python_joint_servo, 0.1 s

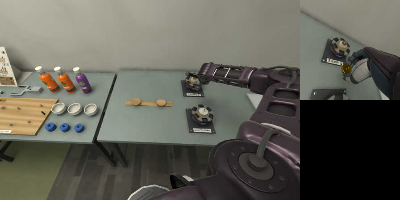R joints 72 82 -97 85 48 -54 85, 430 -558 169, 0 0 -100, 50 -86 0, 23, tips 13 20 104, 20 56 105, 6 55 106, -9 36 47, -18 35 43. Torso joints 752. Base. Head -31 50. Camera 112 -43 689, 55 -33 -77, -51 -86 0
arm.servo_j([1.248, 1.435, -1.688, 1.492, 0.832, -0.948, 1.486])
arm.gripper.move(0.023)
arm.move_thumb(0.013, 0.020, 0.104)
arm.move_index(0.020, 0.056, 0.105)
arm.move_middle(0.006, 0.055, 0.106)
arm.move_ring(-0.009, 0.036, 0.047)
arm.move_little(-0.018, 0.035, 0.043)
torso.move(0.752)
base.move(0.000, 0.000, 0.000)
head.move(-0.537, 0.874)

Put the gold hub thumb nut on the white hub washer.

arm.servo_j([1.247, 1.425, -1.688, 1.474, 0.839, -0.943, 1.478])
arm.gripper.move(0.008)
arm.move_thumb(0.014, 0.034, 0.101)
arm.move_index(0.019, 0.049, 0.103)
arm.move_middle(0.005, 0.049, 0.103)
arm.move_ring(-0.009, 0.037, 0.047)
arm.move_little(-0.018, 0.034, 0.044)
base.move(-0.015, 0.010, -0.046)
